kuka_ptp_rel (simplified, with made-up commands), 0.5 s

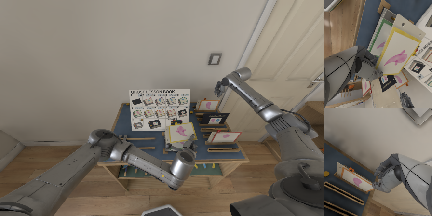R joints 38 61 -21 77 53 -67 21, 730 -585 986, 0 0 -100, 98 -18 0, 18, tips 16 34 134, 25 68 136, 6 68 136, -11 69 132. L joints 63 5 -102 108 -3 -75 -83, 446 -264 925, 74 -67 4, 1 6 100, 0, tips 17 -42 135, 25 -60 135, 7 -57 136, -11 -46 60. Torso joints 758. Base. Head -12 41. Camera 138 -21 1464, 73 -15 -67, -20 -98 0

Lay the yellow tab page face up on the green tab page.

R: PTP_REL {A1 -0.28, A2 -0.30, A3 -0.24, A4 -0.38, A5 -0.34, A6 0.39, A7 -0.19}
L: PTP_REL {A1 -0.89, A2 -0.29, A3 0.01, A4 -0.84, A5 -0.33, A6 0.29, A7 0.99}
L: SET_thumb({thumb_x -1.0, thumb_y 0.0, thumb_z 0.0})
